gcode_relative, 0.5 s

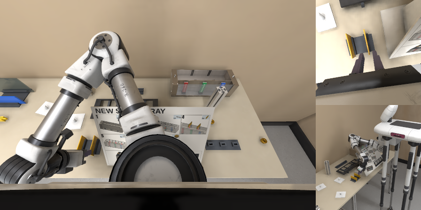R 344 305 83, 36 -4 -93, 0 -100 5, 25. Base. Head 0 57. Camera 239 0 613, 54 0 -84, 0 -100 0

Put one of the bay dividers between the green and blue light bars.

G91 G1 X14.3 Y-2.0 Z-35.1
